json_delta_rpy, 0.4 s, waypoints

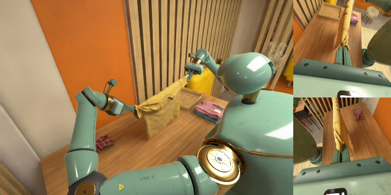R 499 -217 1120, 0 80 -60, 100 0 0, 4. L 497 228 1121, 1 -80 -60, -100 0 0, 2. Base. Camera 37 504 1477, 67 -55 -50, -66 -75 -6

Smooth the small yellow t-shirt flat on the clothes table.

{"right": {"position": {"x": -31.1, "y": -3.9, "z": 67.9}, "rotation": {"roll": 1.8, "pitch": 0.0, "yaw": 0.2}, "grip": 0.02}, "left": {"position": {"x": -30.7, "y": 4.7, "z": 65.6}, "rotation": {"roll": -1.7, "pitch": 0.0, "yaw": -0.3}, "grip": 0.00}, "base": {"forward": 0.0, "left": -0.1, "turn_left": 0.0}}
